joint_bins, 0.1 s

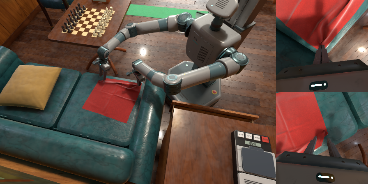R joints 69 43 -64 74 -113 79 18, 783 -382 507, 31 4 -95, 15 -99 0, 46. L joints 93 -8 -110 81 95 -70 88, 541 -166 467, 1 0 -100, 0 -100 0, 2. Torso joints 318. Camera 885 471 1604, -22 -44 -87, -85 52 -5

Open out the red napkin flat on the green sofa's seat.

126 129 128 129 127 126 129 84 128 128 128 128 128 128 128 0 128
